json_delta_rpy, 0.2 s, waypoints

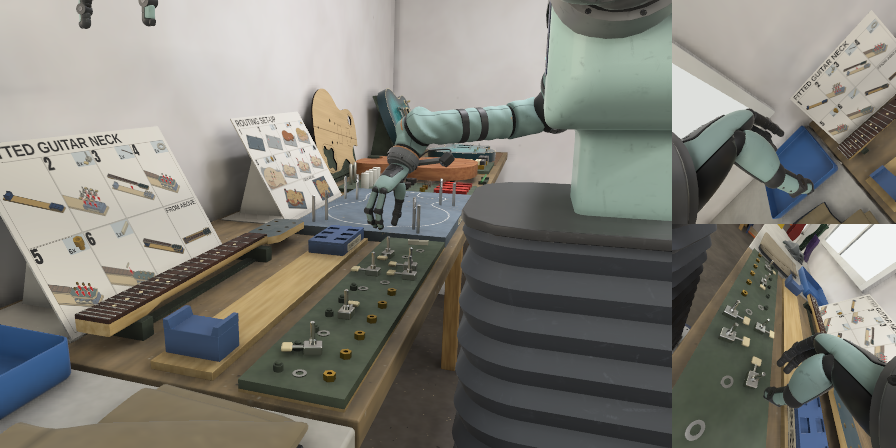R 342 -277 69, 2 1 -100, 46 89 2, 31, tips 13 17 104, 18 61 105, 3 61 105. L 509 254 400, 0 0 -100, -100 0 0, 47, tips 13 2 104, 12 -80 105, 5 -36 62. Base. Camera 77 774 329, 32 -92 -24, -94 -33 0

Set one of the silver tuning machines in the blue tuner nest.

{"right": {"position": {"x": -0.9, "y": 1.8, "z": -0.7}, "rotation": {"roll": 0.2, "pitch": 0.2, "yaw": -8.5}, "thumb": {"thumb_x": 0.2, "thumb_y": 0.1, "thumb_z": 0.0}, "index": {"index_x": 0.0, "index_y": 0.1, "index_z": 0.0}, "middle": {"middle_x": 0.0, "middle_y": 0.1, "middle_z": 0.0}}, "left": {"position": {"x": -0.1, "y": 0.1, "z": 0.0}, "thumb": {"thumb_x": 0.1, "thumb_y": -0.1, "thumb_z": 0.0}, "index": {"index_x": 0.1, "index_y": 0.5, "index_z": 0.0}, "middle": {"middle_x": 0.0, "middle_y": 0.0, "middle_z": 0.1}}, "base": {"forward": 0.1, "left": 0.1, "turn_left": 0.0}}
